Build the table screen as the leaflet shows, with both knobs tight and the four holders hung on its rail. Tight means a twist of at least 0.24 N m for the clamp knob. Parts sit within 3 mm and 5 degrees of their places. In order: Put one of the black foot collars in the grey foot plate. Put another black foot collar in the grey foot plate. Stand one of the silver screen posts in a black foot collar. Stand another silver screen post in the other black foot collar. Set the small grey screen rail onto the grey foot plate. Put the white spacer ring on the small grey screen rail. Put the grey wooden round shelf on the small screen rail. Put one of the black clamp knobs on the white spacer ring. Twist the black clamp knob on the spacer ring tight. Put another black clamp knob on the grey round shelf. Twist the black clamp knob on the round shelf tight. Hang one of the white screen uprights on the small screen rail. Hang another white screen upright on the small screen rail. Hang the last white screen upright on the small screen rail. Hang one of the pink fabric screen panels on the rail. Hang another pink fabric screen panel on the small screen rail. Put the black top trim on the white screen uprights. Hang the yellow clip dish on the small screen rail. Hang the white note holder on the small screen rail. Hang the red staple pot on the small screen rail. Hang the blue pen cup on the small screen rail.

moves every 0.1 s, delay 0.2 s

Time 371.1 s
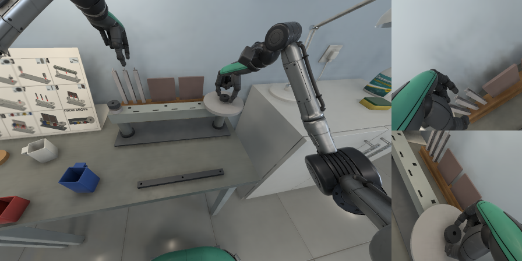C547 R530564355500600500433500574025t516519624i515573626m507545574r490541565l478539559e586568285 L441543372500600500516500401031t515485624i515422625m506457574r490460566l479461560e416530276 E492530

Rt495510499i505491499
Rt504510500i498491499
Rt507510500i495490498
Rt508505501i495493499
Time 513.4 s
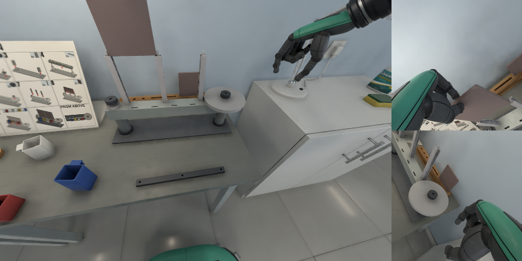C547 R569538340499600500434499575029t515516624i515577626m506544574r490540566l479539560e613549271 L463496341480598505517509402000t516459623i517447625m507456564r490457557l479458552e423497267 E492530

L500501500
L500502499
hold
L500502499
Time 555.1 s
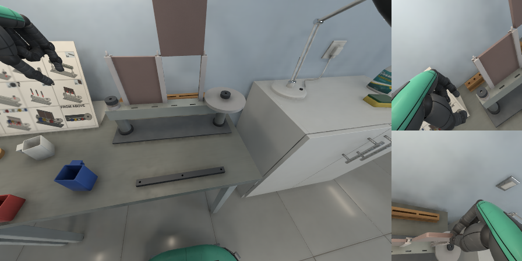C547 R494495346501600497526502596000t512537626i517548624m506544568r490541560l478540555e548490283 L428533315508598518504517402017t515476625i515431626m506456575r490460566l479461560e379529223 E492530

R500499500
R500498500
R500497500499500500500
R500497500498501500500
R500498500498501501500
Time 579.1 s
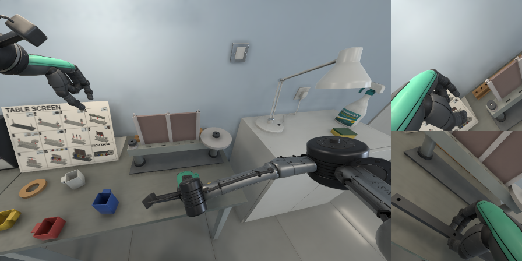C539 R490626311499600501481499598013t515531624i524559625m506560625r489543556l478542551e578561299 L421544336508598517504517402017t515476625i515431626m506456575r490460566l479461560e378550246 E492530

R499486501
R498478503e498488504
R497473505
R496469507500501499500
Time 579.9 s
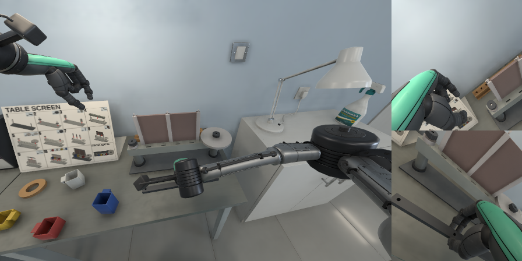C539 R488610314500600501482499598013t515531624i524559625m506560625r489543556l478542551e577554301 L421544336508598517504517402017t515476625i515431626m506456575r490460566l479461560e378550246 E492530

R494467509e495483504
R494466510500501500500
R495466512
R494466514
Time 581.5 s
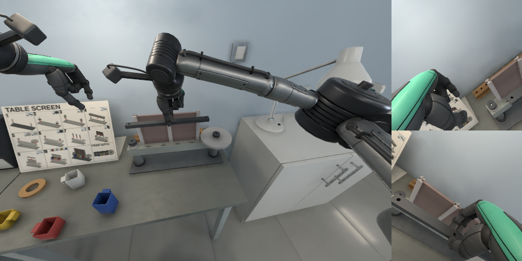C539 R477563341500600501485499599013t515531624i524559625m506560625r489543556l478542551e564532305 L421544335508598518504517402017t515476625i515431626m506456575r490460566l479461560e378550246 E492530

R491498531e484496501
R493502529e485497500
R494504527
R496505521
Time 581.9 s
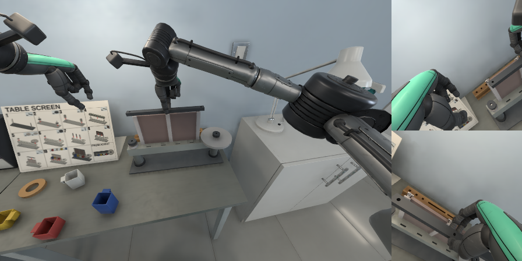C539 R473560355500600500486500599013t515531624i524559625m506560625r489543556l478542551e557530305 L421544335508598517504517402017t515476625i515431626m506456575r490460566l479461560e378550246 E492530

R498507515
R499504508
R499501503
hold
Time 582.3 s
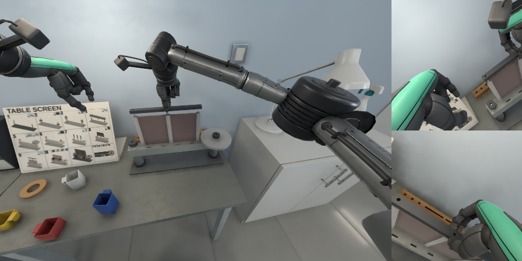C539 R471563364500600500486500599013t515531624i524559625m506560625r489543556l478542551e552532306 L421545336508598518504517402017t515476625i515431626m506456575r490460566l479461560e378550246 E492530

hold
hold
hold
hold
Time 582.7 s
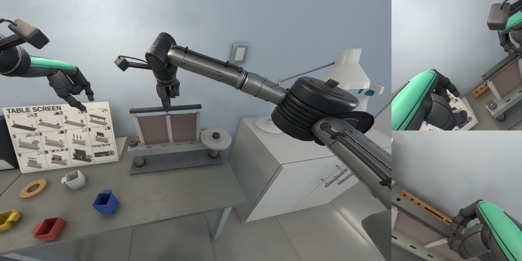C539 R471563364500600501486499599013t515531624i524559625m506560625r489543556l478542551e552532306 L421545336508598518504517402017t515476625i515431626m506456575r490460566l479461560e378550246 E492530

R500501499
R500502499501500500500
R501503500
R501503501
R500503500
R500503500
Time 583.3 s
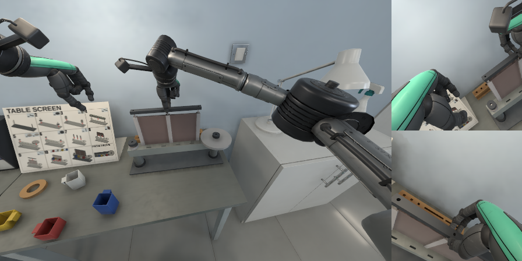C539 R471564364500600501486499599013t515531624i524559625m506560625r489543556l478542551e552532306 L421545336508598518504517402017t515476625i515431626m506456575r490460566l479461560e378550246 E492530

R500502499
R500502499
R500502500
R500503500
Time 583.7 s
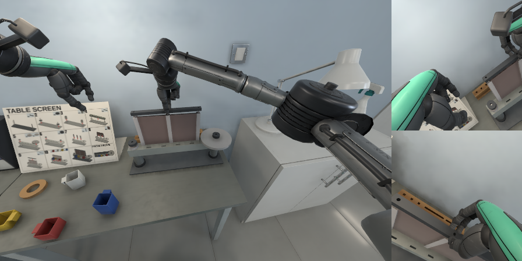C539 R471565364500600501486499599010t515533623i524558625m506559624r489543556l479542551e553533306 L421545336508598517504517402017t515476625i515431626m506456575r490460566l479461560e378550246 E492530

R500503500
Ri499494498m500495498
hold
hold
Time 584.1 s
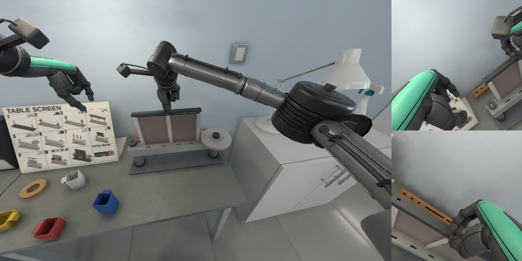C539 R471566364500600501486499599008t515535623i524558625m506558624r489543556l479542551e553534306 L421545336508598517504517402017t515476625i515431626m506456575r490460566l479461560e378550246 E492530

R501500499
R501501499500500501500
R500502500
R500502501500500501500
R500502500
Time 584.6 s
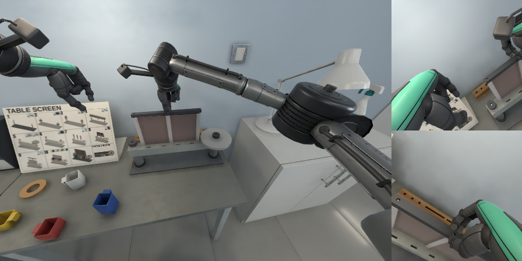C539 R471567364499600501485499599008t515534623i524557625m506558624r489543556l479542551e553534306 L421545336508598518504517402017t515476625i515431626m506456575r490460566l479461560e378550246 E492530

R501502500500500501500
R501502500
hold
R500503499
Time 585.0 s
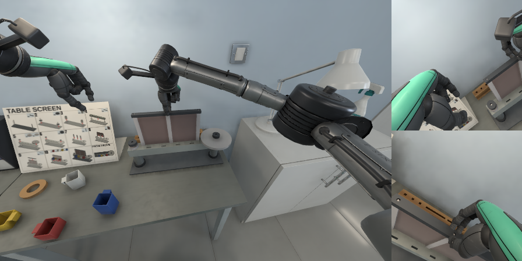C539 R471568364498600501485498599008t515534623i524557625m506558624r489543556l479542551e554535306 L421545336508598518504517402017t515476625i515431626m506456575r490460566l479461560e378550246 E492530

hold
R500500500
hold
hold
R500500500
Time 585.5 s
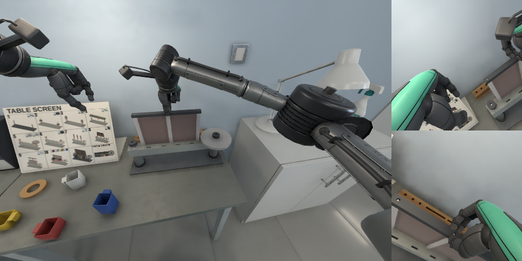C539 R471568365498600501485498599008t515534623i524557625m506558624r489543556l479542551e554535306 L421545336508598518504517402017t515476625i515431626m506456575r490460566l479461560e378550246 E492530

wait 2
Rt501508498i499495499m500496499
Rt500503499i500498499m500498499
Rt500499500i500501500m500501500
Rt500499500m500502500
Rt500499500i500502500m500502500
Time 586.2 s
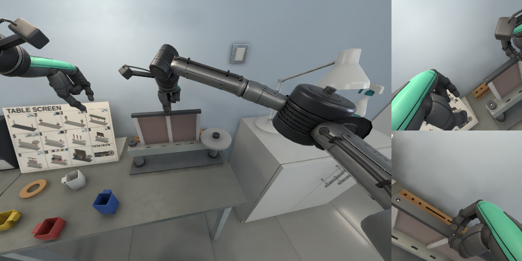C539 R471568365498600501485498599009t515533623i524557625m506558624r489543556l479542551e554535306 L421545336508598518504517402017t515476625i515431626m506456575r490460566l479461560e378550246 E492530

Rt500498500i500503500m500503500
Rt500495500i500506500m500506500r500500501l500500501
Rt500490501i500512501m500511501r500499505l500498504
Rr501497506l500497505
Rr501498507l500498506
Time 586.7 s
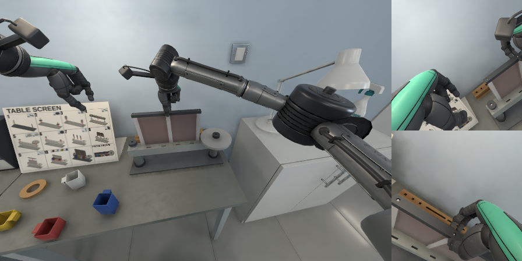C539 R471568364498600501485498599017t515530624i524562625m506562624r489543556l479542551e554535306 L421545336508598518504517402017t515476625i515431626m506456575r490460566l479461560e378550246 E492530

Rm500502500r500499505l500499505
Ri500501500m500501500
Rr500500502
hold
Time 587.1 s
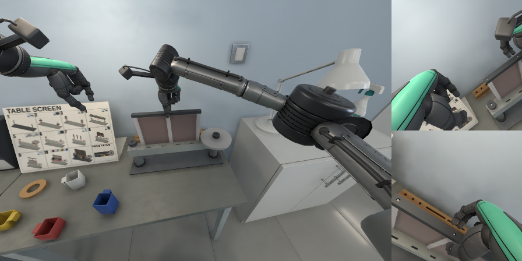C539 R471568364498600501485498599034t515522624i524571626m506572625r490540564l479539559e554535306 L421545336508598518504517402017t515476625i515431626m506456575r490460566l479461560e378550246 E492530

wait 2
R500498500
R500492500
R500487499
R500489499
hold
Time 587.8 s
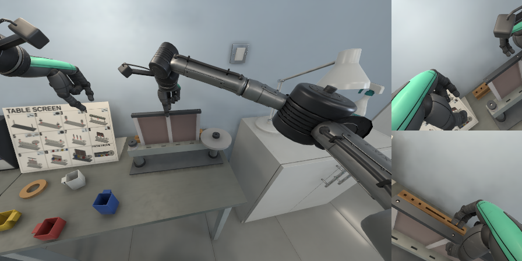C539 R471566365498600501485498599035t515522625i524572626m506572625r490540566l479539559e554534306 L421545336508598517504517402017t515476625i515431626m506456575r490460566l479461560e378550246 E492530

hold
hold
R500492499
R500485498
R502483495500498500500
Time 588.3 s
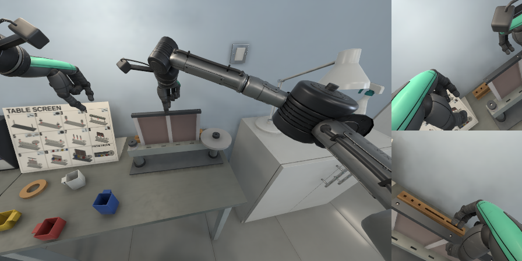C539 R471564364498600501486498599035t515522625i524572626m506572625r490540566l479539559e553533306 L421545336508598518504517402017t515476625i515431626m506456575r490460566l479461560e378550246 E492530

R505487492501496500500
R514492488501494500500
R522497484502492500500
R530500480502492500500
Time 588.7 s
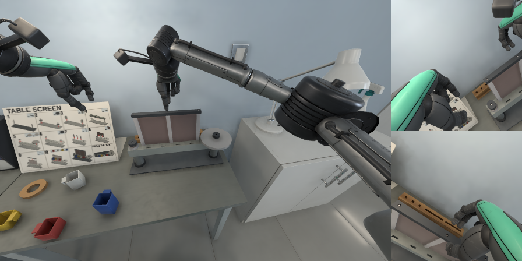C539 R472559363498600501484498599035t515522625i524572626m506572625r490540566l479539559e555531306 L421545336508598518504517402017t515476625i515431626m506456575r490460566l479461560e378550246 E492530

R534500477502491500500e545504492
R538499478502491500500e547503488
R539499481502491500500
R538500485501492500500
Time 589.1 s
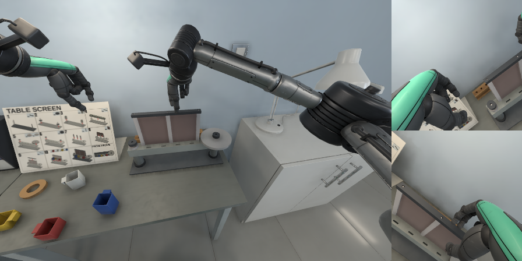C539 R483558355497600505472494596035t515522625i524572626m506572625r490540566l479539559e570533304 L421545336508598517504517402017t515476625i515431626m506456575r490460566l479461560e378550246 E492530

R536501488501492500500
R534503490501492500500
R533504490501493501500
R534504491501493501500
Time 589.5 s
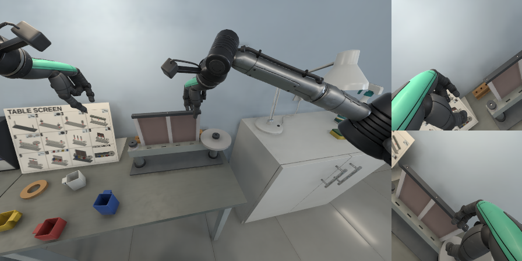C539 R496558350496600508462492592035t515522625i524572626m506572625r490540566l479539559e588536298 L421546336508598517504517402017t515476625i515431626m506456575r490460566l479461560e377551246 E492530

R535505492501493501500
R534507493501493501500
R534508494501493501500
R534509496501493501500
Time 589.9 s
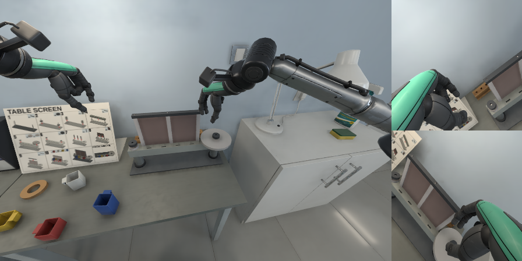C539 R512560345494599510452489587035t515522625i524572626m506572625r490540566l479539559e602540288 L421546336508598518504517402017t515476625i515431626m506456575r490460566l479461560e378551246 E492530

R535510497502493501500
R536511497502493501500
R536512498502493501500
R533512499501493501500
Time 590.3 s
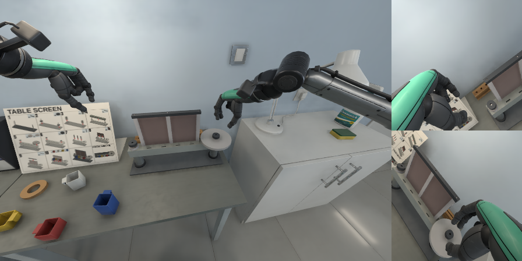C539 R526564344491599511443486581035t515522625i524572626m506572625r490540566l479539559e614542275 L421546336508598518504517402017t515476625i515431626m506456575r490460566l479461560e377551246 E492530

R528511501501494501500
R522509502501496501500
R516506501
R508503500500499500500
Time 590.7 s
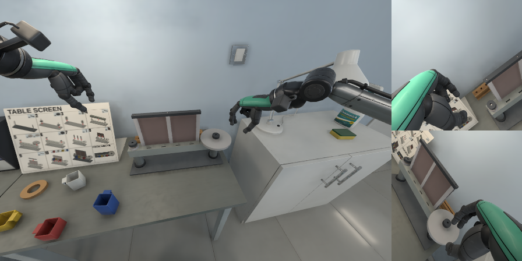C539 R539569343489599513436483575035t515522625i524572626m506572625r490540566l479539559e621541262 L421546336508598518504517402017t515476625i515431626m506456575r490460566l479461560e377551246 E492530

hold
hold
hold
hold
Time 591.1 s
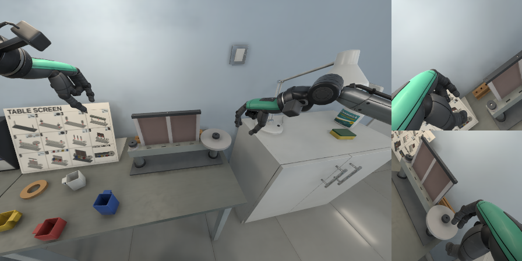C539 R543570344488598513435482573035t515522625i524572626m506572625r490540566l479539559e622541259 L421546336508598518504517402017t515476625i515431626m506456575r490460566l479461560e377551246 E492530

E508501
E531503
E565506
E597510
E617512
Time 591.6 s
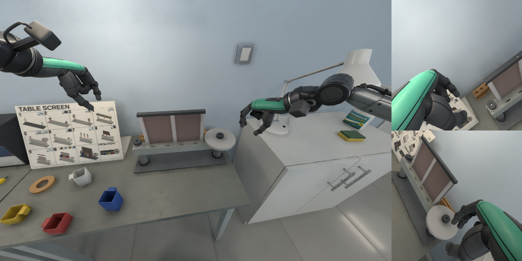C539 R547570342489598513437482575035t515522625i524572626m506572625r490540566l479539559e623541255 L424545338509598517501517402017t515476625i515431626m506456575r490460566l479461560e378551250 E495530

E619512
E602510
E569507
hold
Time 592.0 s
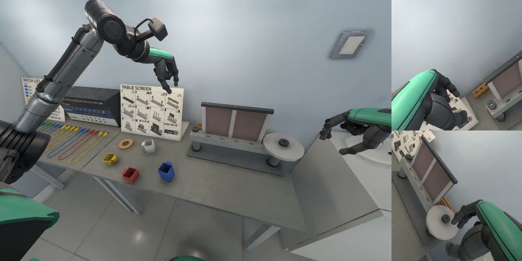C540 R592571314495598517473482595035t515522625i524572626m506572625r490540566l479539559e627541203 L479546360515598512461517410017t515476625i515431626m506456575r490460566l479461560e401551297 E518533

hold
hold
hold
hold
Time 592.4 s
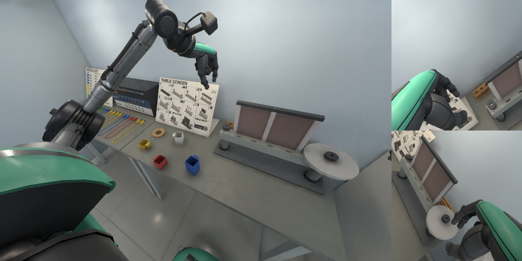C541 R609566288499598518496482598035t515522625i524572626m506572625r490540566l479539559e616536173 L509541360517598508441517421017t515476625i515431626m506456575r490460566l479461560e419546318 E532534

hold
L494501502499500500500t500501500i500499500
L487504505499499499500t500507500i500493500
L479507508498498499500t500512500i500488500
L474510509497498499500t500516500i500484500
L470512510496498499500
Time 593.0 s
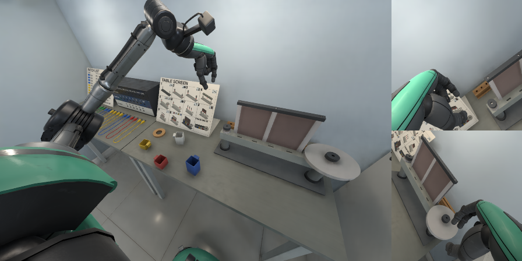C541 R609566288499598518496482598035t515522625i524572626m506572625r490540566l479539559e616536173 L507542361518598507441517421020t515477625i515429626m506456575r490460566l479461560e417546317 E532534

L468513510496498498500
L467514510496498498500
L467514510496498499500
L468514509496498499500
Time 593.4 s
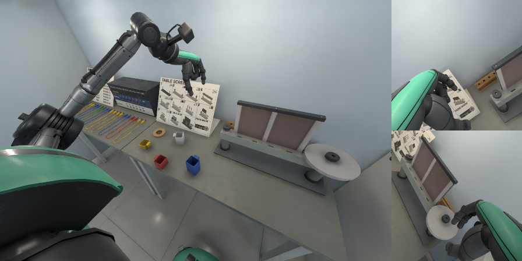C541 R609566288499598518496482598035t515522625i524572626m506572625r490540566l479539559e616536173 L496547365520598503443514419043t515493625i515413626m506456575r490460566l479461560e406544310 E532534

L470514509496498498500
L470515510496498498500
L470517510496498499500
L469518510496497499500e490480483
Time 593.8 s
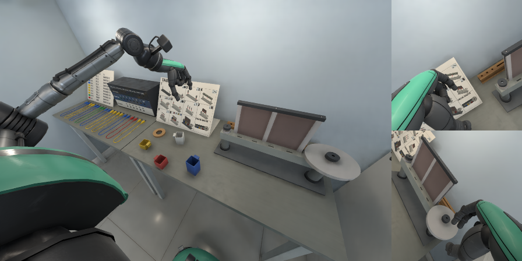C541 R609566288499598518496482598035t515522625i524572626m506572625r490540566l479539559e616536173 L483553369522598498446511417044t515494625i515413626m506456575r490460566l479461560e395535300 E532534

L469518509496497498500e492483484
L469518508496498498500e493485485
L469519507496498499500
L470519507496498499500
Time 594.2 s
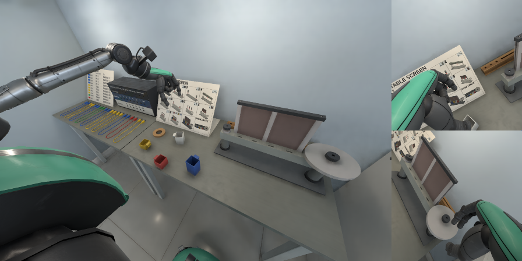C541 R609566288499598518496482598035t515522625i524572626m506572625r490540566l479539559e616536173 L471560372524597494449507414044t515494625i515413626m506456575r490460566l479461560e390526292 E532534

L472520507496498499500
L473520506496498499500
L474521505496497499500
L473522505496498498500
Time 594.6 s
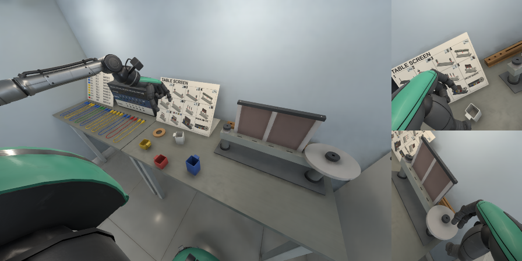C541 R609566288499598518496482598035t515522625i524572626m506572625r490540566l479539559e616536173 L459568375526596489451503413044t515494625i515413626m506456575r490460566l479461560e389522288 E532534

L472523505497499498500
L472524505498499499500
L472524504498499499500
L472525504498499499500
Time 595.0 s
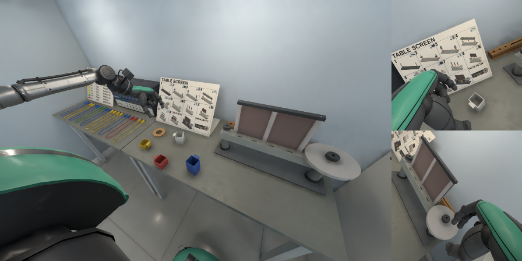C541 R609566288499598518496482598035t515522625i524572626m506572625r490540566l479539559e616536173 L447577377529594484454500411044t515494625i515413626m506456575r490460566l479461560e388522287 E532534

L472525503498499499500
L473527503498499499500
L474527502498499499500
L476527501498499499500
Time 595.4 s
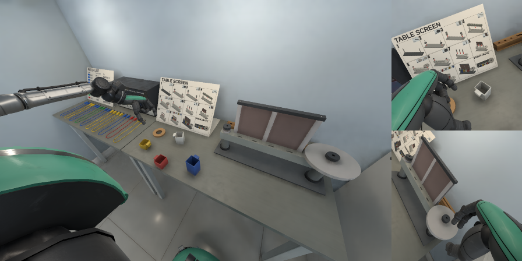C541 R609566288499598518496482598035t515522625i524572626m506572625r490540566l479539559e616536173 L436587379531593482455498411044t515494625i515413626m506456575r490460566l479461560e388524287 E532534

L477527501498499499500
L479528500498498499500
L480529500498498499500
L483530500498499499500
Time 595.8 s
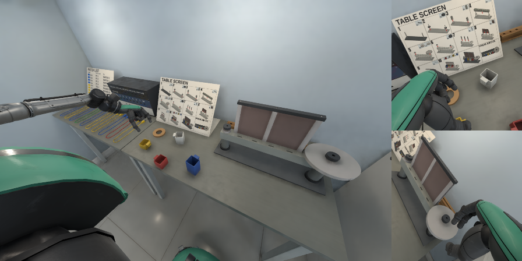C541 R609566288499598518496482598035t515522625i524572626m506572625r490540566l479539559e616536173 L427597379533592480456496410044t515494625i515413626m506456575r490460566l479461560e388527289 E532534

L485530500
L489529499499500500500
L493526498
L496521499
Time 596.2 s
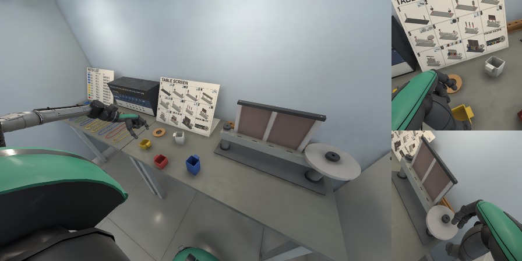C541 R609566288499598518496482598035t515522625i524572626m506572625r490540566l479539559e616536173 L419609379535591478457494410044t515494625i515413626m506456575r490460566l479461560e390532293 E532534

L497515499
hold
L500502499
hold
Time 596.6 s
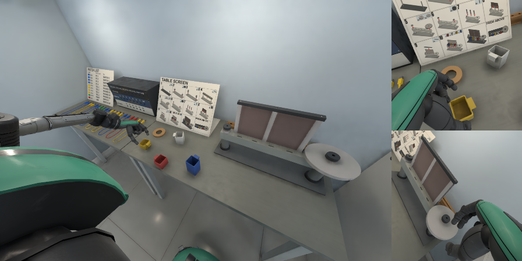C541 R609566288499598518496482598035t515522625i524572626m506572625r490540566l479539559e616536173 L416620379535591477457494410044t515494625i515413626m506456575r490460566l479461560e391536295 E532534

L500500500
Lt500498500i500502500
L500502500
L500505500t500493500i500506500m500500497r500500498l500500498
L500507500t500501500i500499500m500500499r501500500l501500500
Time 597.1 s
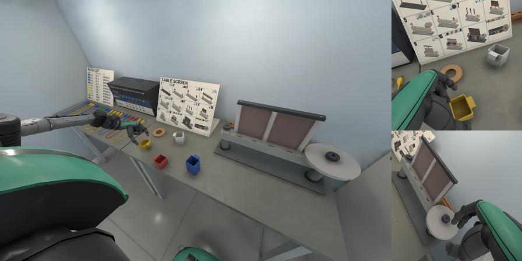C541 R609566288499598518496482598035t515522625i524572626m506572625r490540566l479539559e616536173 L416620379535591477458494410044t515493625i515413626m506456575r490460566l479461560e391536295 E532534

L500506500t500496500i500504500r500500499
L501506500t500501500i500499500m500500502r500500501l500500501
L501506500m500500501
L501506500
